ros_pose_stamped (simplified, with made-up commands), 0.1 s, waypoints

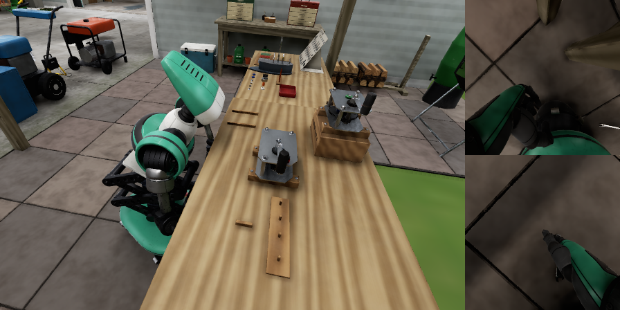R 378 -137 104, 4 75 -66, 19 -66 -73, 28, tips 55 104 74, 27 141 101, 5 154 102, -17 145 97, -40 123 85. L 179 375 271, 0 -88 -47, 0 -47 88, 21, tips 17 -22 107, 17 -72 108, 6 -44 74, -10 -40 66, -22 -39 59. Base. Camera 523 -846 1447, -12 77 -62, 98 19 5
right_pose: {position: {x: 0.3784, y: -0.1375, z: 0.1040}, orientation: {x: -0.909, y: -0.076, z: -0.058, w: 0.406}}
right_gripper: {position: 0.0285}
right_thumb: {thumb_x: 0.0554, thumb_y: 0.1039, thumb_z: 0.0741}
right_index: {index_x: 0.0265, index_y: 0.1405, index_z: 0.1007}
right_middle: {middle_x: 0.0047, middle_y: 0.1542, middle_z: 0.1015}
right_ring: {ring_x: -0.0173, ring_y: 0.1451, ring_z: 0.0972}
right_little: {little_x: -0.0399, little_y: 0.1228, little_z: 0.0849}
left_pose: {position: {x: 0.1786, y: 0.3755, z: 0.2712}, orientation: {x: 0.858, y: 0.001, z: 0.001, w: 0.514}}
left_gripper: {position: 0.0211}
left_thumb: {thumb_x: 0.0172, thumb_y: -0.0219, thumb_z: 0.1069}
left_index: {index_x: 0.0167, index_y: -0.0722, index_z: 0.1077}
left_middle: {middle_x: 0.0065, middle_y: -0.0437, middle_z: 0.0738}
left_ring: {ring_x: -0.0101, ring_y: -0.0398, ring_z: 0.0658}
left_little: {little_x: -0.0216, little_y: -0.0394, little_z: 0.0594}
base: {forward: 0.0000, left: 0.0000, turn_left: 0.000}

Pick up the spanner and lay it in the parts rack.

right_pose: {position: {x: 0.3785, y: -0.1376, z: 0.1031}, orientation: {x: -0.910, y: -0.077, z: -0.059, w: 0.404}}
right_gripper: {position: 0.0272}
right_thumb: {thumb_x: 0.0552, thumb_y: 0.1045, thumb_z: 0.0745}
right_index: {index_x: 0.0269, index_y: 0.1434, index_z: 0.0970}
right_middle: {middle_x: 0.0053, middle_y: 0.1541, middle_z: 0.1019}
right_ring: {ring_x: -0.0172, ring_y: 0.1452, ring_z: 0.0971}
right_little: {little_x: -0.0400, little_y: 0.1228, little_z: 0.0848}
left_pose: {position: {x: 0.1792, y: 0.3751, z: 0.2715}, orientation: {x: 0.858, y: 0.001, z: 0.000, w: 0.513}}
left_gripper: {position: 0.0199}
left_thumb: {thumb_x: 0.0171, thumb_y: -0.0227, thumb_z: 0.1068}
left_index: {index_x: 0.0163, index_y: -0.0715, index_z: 0.1077}
left_middle: {middle_x: 0.0065, middle_y: -0.0436, middle_z: 0.0737}
left_ring: {ring_x: -0.0101, ring_y: -0.0396, ring_z: 0.0662}
left_little: {little_x: -0.0214, little_y: -0.0394, little_z: 0.0586}
base: {forward: 0.0005, left: -0.0004, turn_left: 0.000}
